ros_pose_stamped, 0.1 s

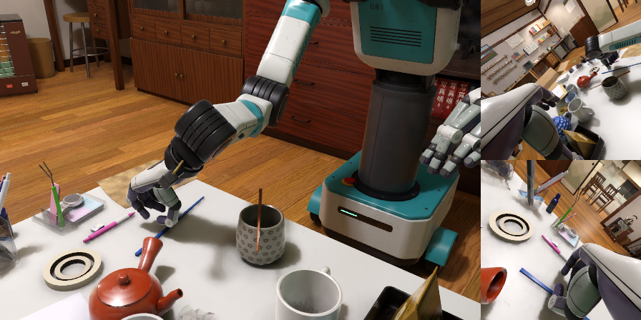R 715 -180 393, 0 0 -100, 20 -98 0, 4, tips 18 32 104, 18 64 105, 7 36 87, -8 31 78, -18 32 70. L 570 250 593, 25 -15 -96, -81 50 -29, 93, tips 15 10 122, 21 -103 119, 4 -105 123, -13 -106 119, -28 -102 98. Camera 1083 308 817, -70 -56 -45, -63 78 1
right_pose: {position: {x: 0.7152, y: -0.1797, z: 0.3926}, orientation: {x: -0.995, y: -0.098, z: -0.001, w: 0.002}}
right_gripper: {position: 0.0036}
right_thumb: {thumb_x: 0.0176, thumb_y: 0.0316, thumb_z: 0.1041}
right_index: {index_x: 0.0181, index_y: 0.0641, index_z: 0.1050}
right_middle: {middle_x: 0.0067, middle_y: 0.0362, middle_z: 0.0867}
right_ring: {ring_x: -0.0084, ring_y: 0.0313, ring_z: 0.0783}
right_little: {little_x: -0.0182, little_y: 0.0323, little_z: 0.0702}
left_pose: {position: {x: 0.5696, y: 0.2502, z: 0.5928}, orientation: {x: -0.483, y: 0.863, z: -0.129, w: 0.074}}
left_gripper: {position: 0.0931}
left_thumb: {thumb_x: 0.0150, thumb_y: 0.0097, thumb_z: 0.1220}
left_index: {index_x: 0.0213, index_y: -0.1034, index_z: 0.1191}
left_middle: {middle_x: 0.0040, middle_y: -0.1049, middle_z: 0.1229}
left_ring: {ring_x: -0.0125, ring_y: -0.1056, ring_z: 0.1194}
left_little: {little_x: -0.0284, little_y: -0.1015, little_z: 0.0984}

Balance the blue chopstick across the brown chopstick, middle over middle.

right_pose: {position: {x: 0.6988, y: -0.1766, z: 0.3899}, orientation: {x: -0.995, y: -0.098, z: -0.003, w: -0.001}}
right_gripper: {position: 0.0039}
right_thumb: {thumb_x: 0.0176, thumb_y: 0.0311, thumb_z: 0.1037}
right_index: {index_x: 0.0181, index_y: 0.0639, index_z: 0.1050}
right_middle: {middle_x: 0.0066, middle_y: 0.0364, middle_z: 0.0869}
right_ring: {ring_x: -0.0082, ring_y: 0.0306, ring_z: 0.0773}
right_little: {little_x: -0.0178, little_y: 0.0327, little_z: 0.0703}
